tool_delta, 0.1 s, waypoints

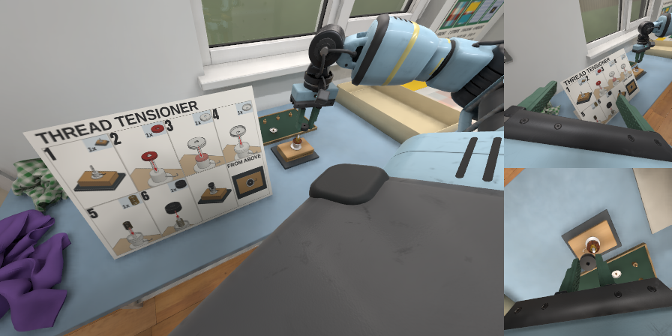R 167 319 447, 0 100 -1, -99 0 -13, 28. L -294 93 30, 17 28 94, 88 38 -28, 110. Base. Head -42 50. Camera 1201, 0 76 64, 100 0 0

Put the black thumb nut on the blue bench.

R481458522500500533495 L500500500 B500500500 E505501
